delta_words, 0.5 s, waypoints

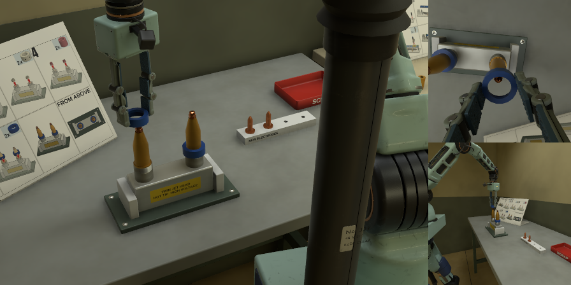R -158 542 931, -1 100 -1, -69 -2 -72, 45. Base. Camera 775, -1 55 83, 100 2 0

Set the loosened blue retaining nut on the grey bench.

R left 65 up 5 away 28 cw 56 tipright 1 close 9 B500500500
